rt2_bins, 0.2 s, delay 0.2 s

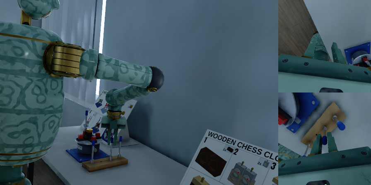R 412 -168 109, 0 -1 -100, 62 -78 0, 16. L 378 302 196, 0 0 -100, 57 -82 0, 42. Base. Camera -598 -941 528, 83 54 -13, 55 -83 10

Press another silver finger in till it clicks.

0 128 128 134 128 128 128 255 128 128 128 128 128 128 158 128 128 128
